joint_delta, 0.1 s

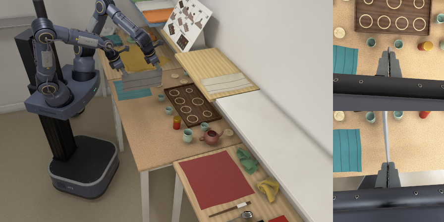R joints -36 22 5 109 -29 41 21, 419 32 1126, 34 24 -91, 59 -81 0, 2. L joints -26 36 -9 81 -40 60 71, 586 151 1125, 34 25 -91, 59 -81 0, 2. Torso joints 594. Base. Camera 989 -1188 1993, -19 73 -65, 96 28 3

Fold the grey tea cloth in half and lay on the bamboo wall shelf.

R500499501499501502499498 L500500500499500501500498 B500500500
